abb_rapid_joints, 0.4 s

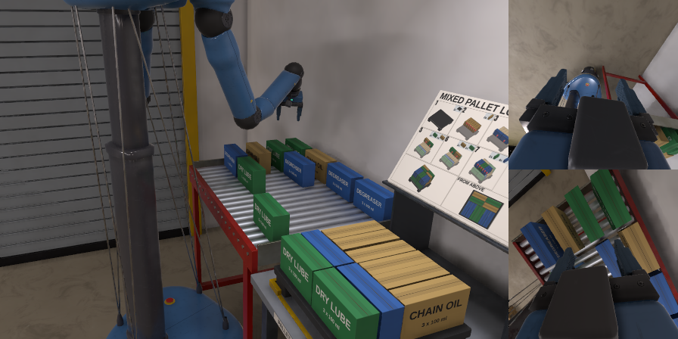R joints -8 21 99 17 -100 -32, 592 -81 258, 27 33 -91, 71 -70 -4, 76. L joints 69 21 89 0 -109 1, 252 658 184, 0 0 -100, 94 -34 0, 94. Torso joints 819. Base. Camera -809 -1290 687, 66 67 -34, 71 -70 1
T_ROB_R: MoveAbsJ [-7.7,20.6,98.9,17.0,-100.2,-31.5], vmax, fine, tool0;
T_ROB_R: g_MoveTo 75.7;
T_ROB_L: MoveAbsJ [68.8,20.7,88.8,-0.1,-109.4,1.3], vmax, fine, tool0;
T_ROB_L: g_MoveTo 94.0;
Set_torso [819.0];
Set_base [0.0,0.0,0.0];

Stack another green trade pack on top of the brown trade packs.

T_ROB_R: MoveAbsJ [-12.7,29.4,85.8,20.2,-96.0,-41.6], vmax, fine, tool0;
T_ROB_L: MoveAbsJ [68.8,20.6,88.9,-0.1,-109.5,1.2], vmax, fine, tool0;
Set_base [-0.1,0.0,0.0];
